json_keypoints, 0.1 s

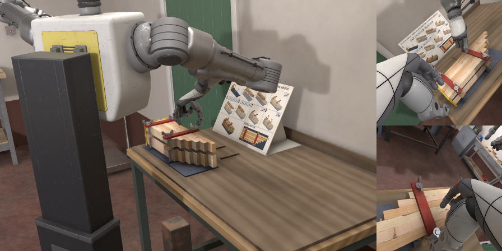R 558 42 166, 1 -1 -100, -24 97 -1, 41, tips 13 12 129, 16 90 130, 7 47 80, -11 43 71. L 522 340 314, -7 -7 -100, -66 75 0, 40, tips 14 -23 135, 24 -79 136, 6 -79 135, -11 -79 132. Base. Camera -868 -929 716, 79 54 -31, 54 -84 -8
{"right": {"points": [556.7, 43.0, 286.2, 565.6, 12.9, 166.4, 551.3, 71.7, 165.9], "thumb": [12.6, 11.6, 129.3], "index": [16.0, 89.9, 130.3], "middle": [6.6, 46.8, 79.9], "ring": [-10.7, 43.5, 71.3]}, "left": {"points": [530.6, 347.7, 433.6, 502.0, 362.3, 314.2, 541.3, 317.1, 314.2], "thumb": [13.9, -22.5, 134.6], "index": [24.4, -78.7, 135.7], "middle": [6.4, -78.6, 135.4], "ring": [-11.5, -79.2, 131.6]}, "base": [0.0, 0.0, 0.000]}

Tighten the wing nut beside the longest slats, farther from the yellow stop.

{"right": {"points": [571.2, 36.9, 287.5, 586.7, 10.6, 167.6, 557.3, 63.0, 167.4], "thumb": [12.6, 12.1, 128.9], "index": [15.9, 90.3, 130.2], "middle": [6.6, 46.8, 80.0], "ring": [-10.7, 43.4, 70.7]}, "left": {"points": [530.7, 347.5, 433.8, 501.9, 362.1, 314.3, 541.5, 316.6, 314.4], "thumb": [13.6, -22.5, 134.3], "index": [24.4, -78.6, 136.1], "middle": [6.3, -78.1, 135.4]}, "base": [0.0, 0.1, 0.000]}
